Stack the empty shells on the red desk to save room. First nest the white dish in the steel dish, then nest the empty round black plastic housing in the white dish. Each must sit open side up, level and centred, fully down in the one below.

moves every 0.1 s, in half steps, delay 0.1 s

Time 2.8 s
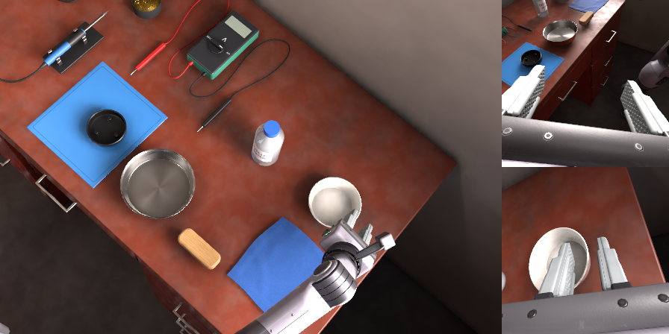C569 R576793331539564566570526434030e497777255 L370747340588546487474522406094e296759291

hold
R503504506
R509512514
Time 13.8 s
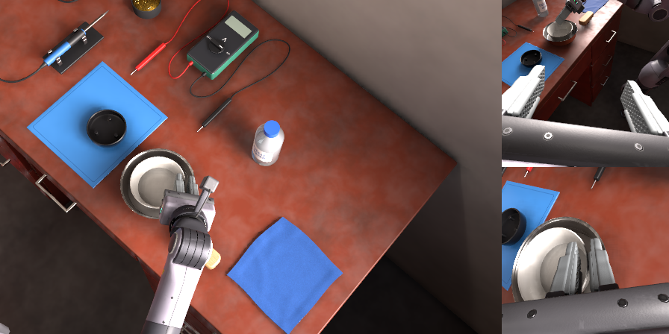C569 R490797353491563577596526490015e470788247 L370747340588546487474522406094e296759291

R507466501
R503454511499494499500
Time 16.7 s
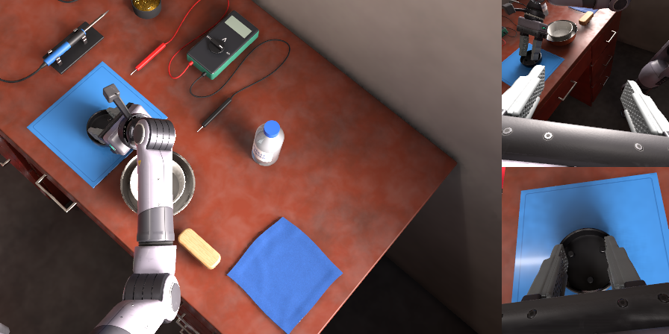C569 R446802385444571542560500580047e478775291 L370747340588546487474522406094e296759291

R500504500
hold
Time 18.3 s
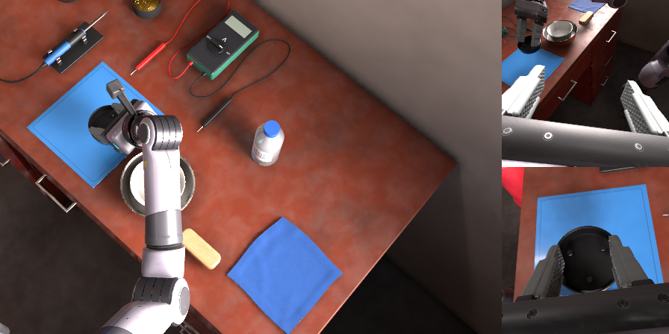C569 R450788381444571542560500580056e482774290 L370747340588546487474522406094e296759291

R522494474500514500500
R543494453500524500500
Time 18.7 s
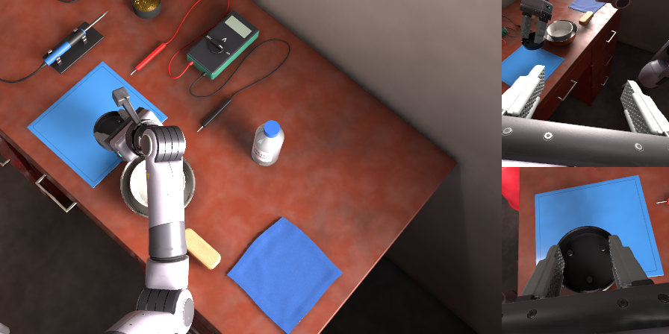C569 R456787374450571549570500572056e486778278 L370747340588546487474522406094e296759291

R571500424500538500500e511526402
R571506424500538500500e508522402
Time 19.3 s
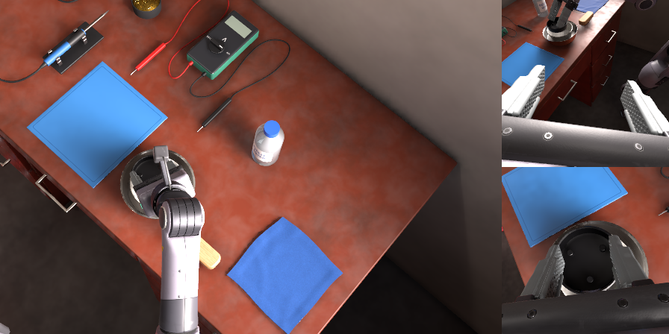C569 R475788353470571564591500542056e486783253 L370747340588546487474522406094e296759291

hold
hold
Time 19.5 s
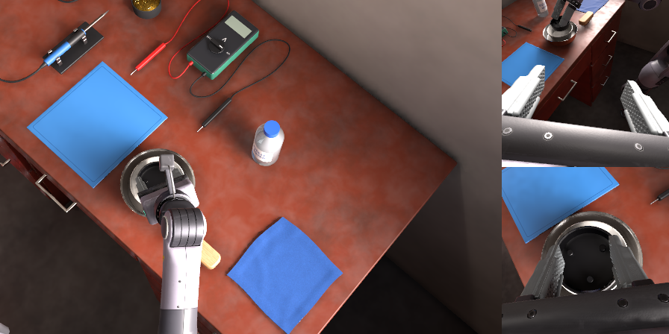C569 R477789352472571565592500540056e486783252 L370747340588546487474522406094e296759291

R500500500
R500502500
R499508504500502500500
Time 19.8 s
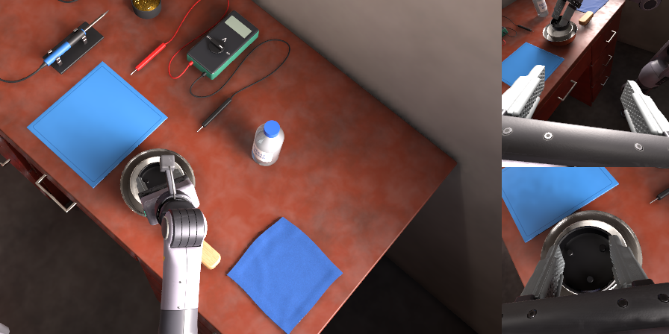C569 R477789352472571564592500540056e486783252 L370747340588546487474522406094e296759291

R496518507
R496530510
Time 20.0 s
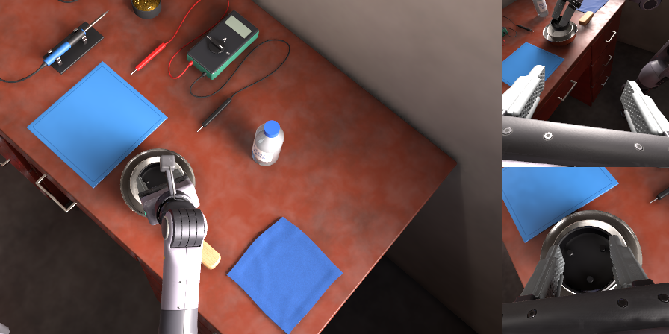C569 R477790352473571565592500539056e485784252 L370747340588546487474522406094e296759291

R496538510
R497538506
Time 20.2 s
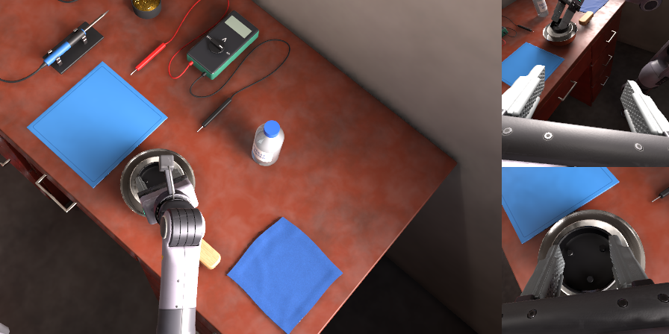C569 R476793353473571565592500539056e484784251 L370747340588546487474522406094e296759291

R499532501
R500524500
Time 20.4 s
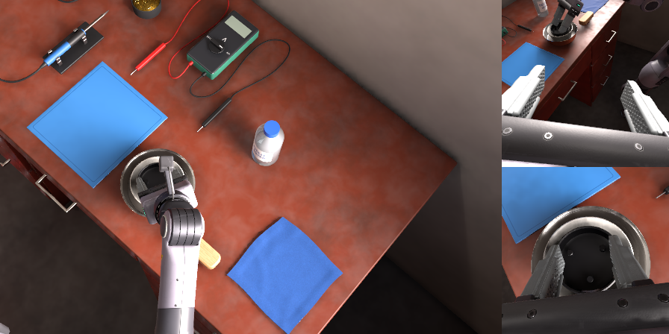C569 R476797354473571565592500539056e484784250 L370747340588546487474522406094e296759291

R500512500
R500508500
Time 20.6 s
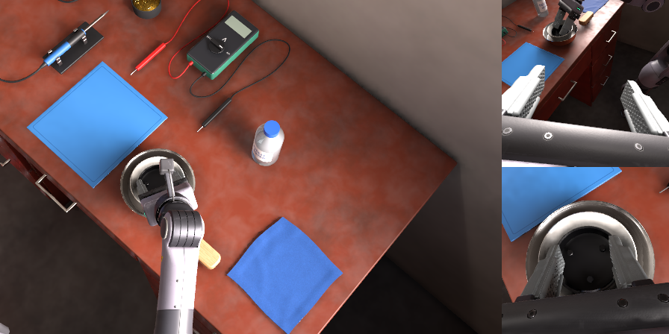C569 R476799354472571565592500539056e484784250 L370747340588546487474522406094e296759291

hold
hold
R500508500499500499490
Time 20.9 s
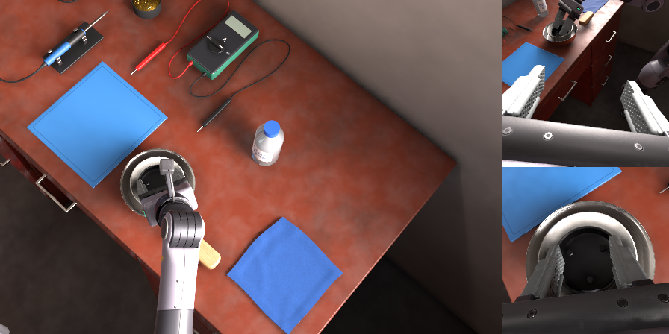C569 R476799354472571565592500539056e484784250 L370747340588546487474522406094e296759291

hold
hold
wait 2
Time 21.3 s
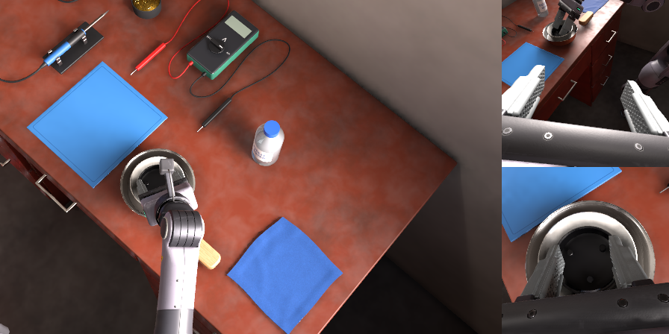C569 R476799354473571564592500539047e483784250 L370747340588546487474522406094e296759291

hold
R500492500
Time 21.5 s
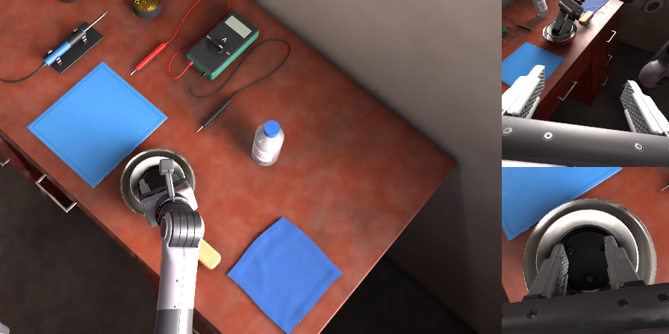C569 R476800354473571564592500539046e483784250 L370747340588546487474522406094e296759291

R500482500
R501462496
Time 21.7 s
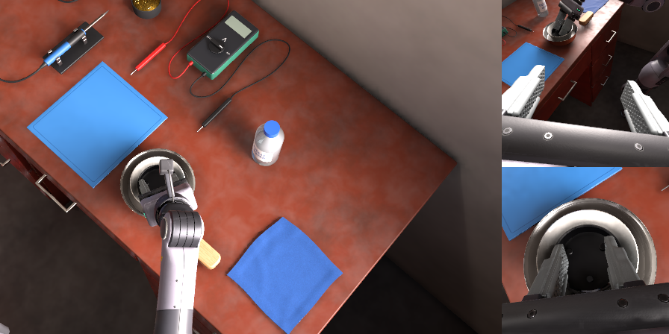C569 R476799354473571564592500539046e484784251 L370747340588546487474522406094e296759291

R505440486e513496510
R514426472e518492504
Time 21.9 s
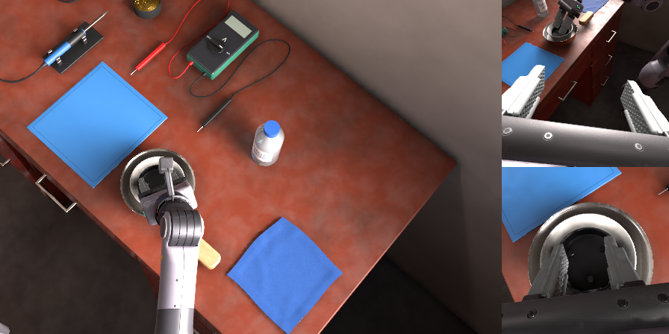C569 R476794353473571565592500539046e485784251 L370747340588546487474522406094e296759291

R522422454e527488493
R526422439500498500540e531486480
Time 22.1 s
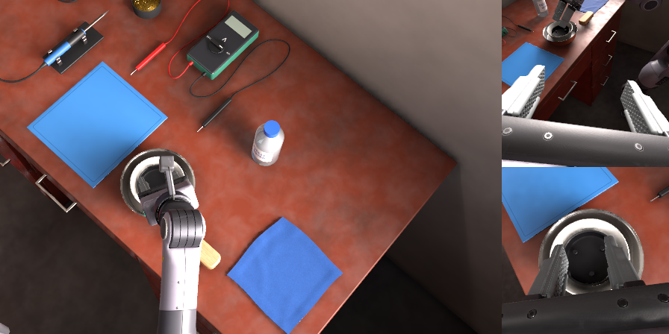C569 R478786350473571565592500539046e488783251 L370747340588546487474522406094e296759291

R529424430500498500540e529486476
R526436439499500501540
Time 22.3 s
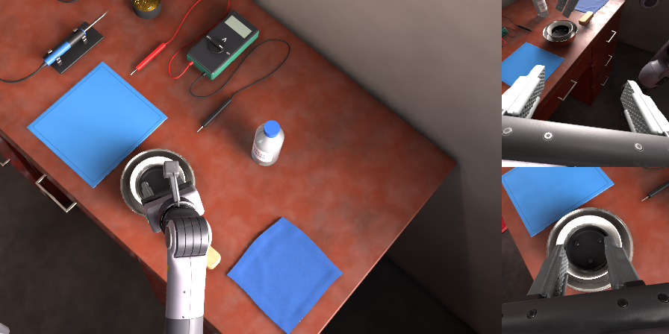C569 R481778343473571565592499540046e491781248 L370747340588546487474522406094e296759291

R521454456499500501540
R511476474500500500527
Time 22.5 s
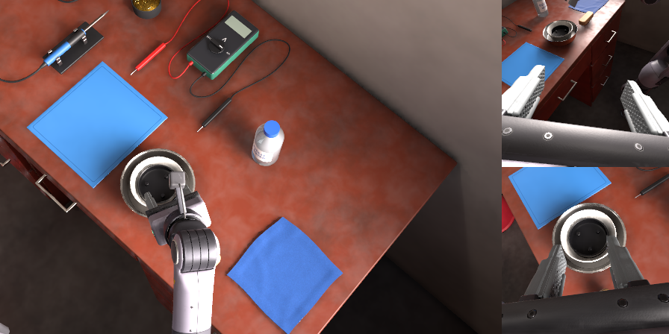C569 R483772337473571565592500539082e493780246 L370747340588546487474522406094e296759291

R505490489
hold
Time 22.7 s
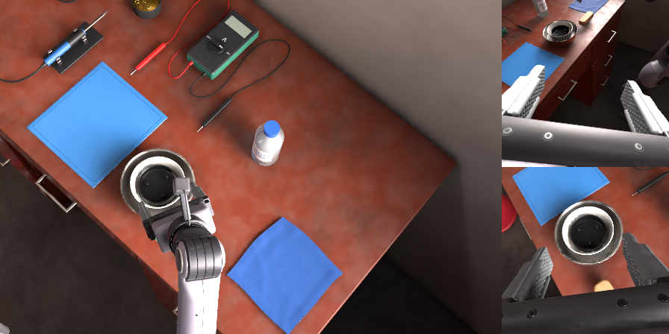C569 R484770334473571565592500539086e493780246 L370747340588546487474522406094e296759291

hold
hold
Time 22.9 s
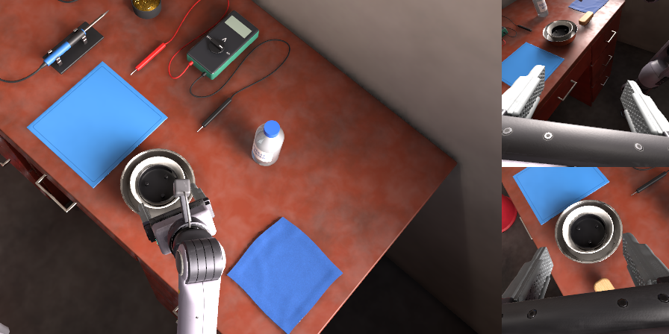C569 R484770334473571565592500539091e493780246 L370747340588546487474522406094e296759291

hold
hold
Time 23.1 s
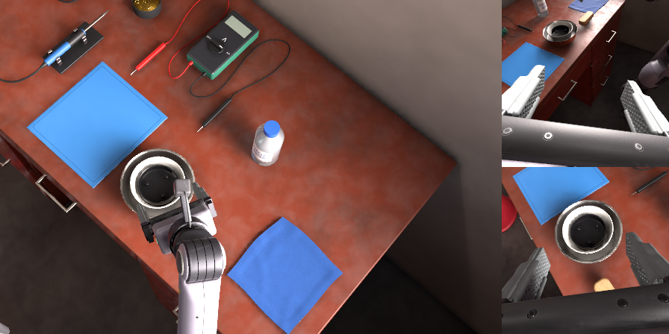C569 R484770334473571565592500539094e493780246 L370747340588546487474522406094e296759291

hold
hold
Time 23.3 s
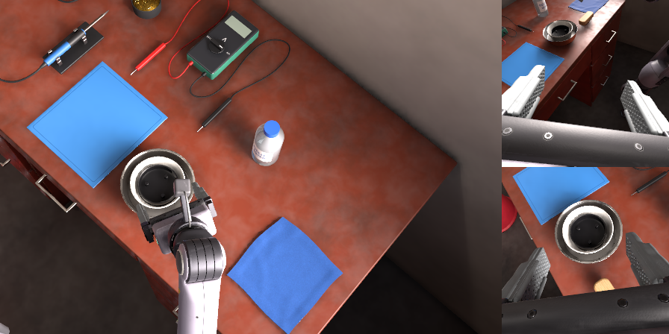C569 R484770334473571565592500539094e493780246 L370747340588546487474522406094e296759291

hold
hold
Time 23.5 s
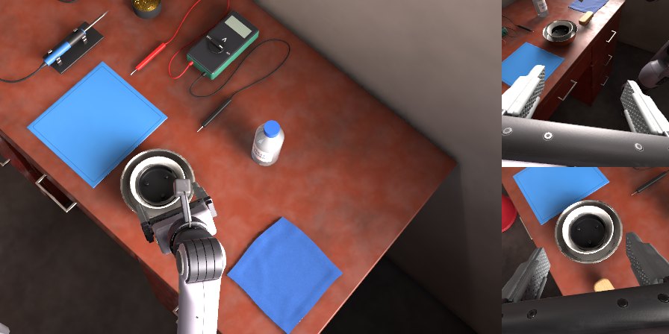C569 R484770334473571565592500539094e493780246 L370747340588546487474522406094e296759291

hold
hold
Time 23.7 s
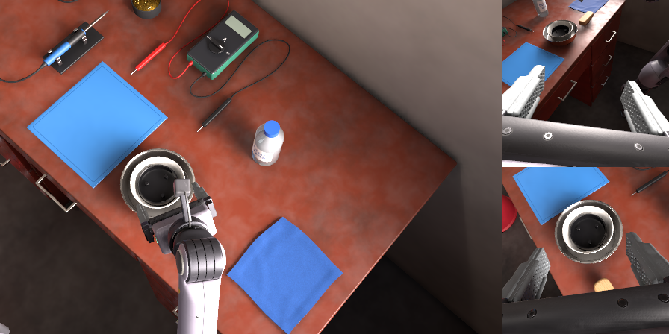C569 R484770334473571565592500539094e493780246 L370747340588546487474522406094e296759291

done
